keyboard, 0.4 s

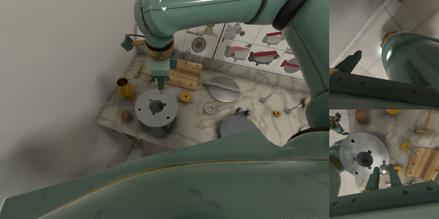R -12 342 270, 0 100 0, -2 0 100, 24. L -240 882 -73, 0 100 0, 97 0 26, 110. Base. Head -15 64. Camera 1350, 0 90 44, 100 0 0

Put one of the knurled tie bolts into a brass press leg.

R> d1 f9 x8
